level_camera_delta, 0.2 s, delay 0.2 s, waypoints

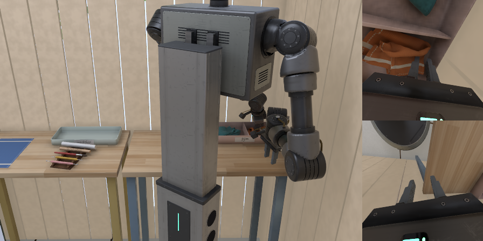R 375 712 1237, 2 98 17, -35 -15 92, 40. L 411 765 1665, 15 89 44, -4 -43 90, 18. Base. Camera 1600, 0 40 92, 100 0 0

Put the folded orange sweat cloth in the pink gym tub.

R500500500499501500500 L492456470486506494500 B500500500
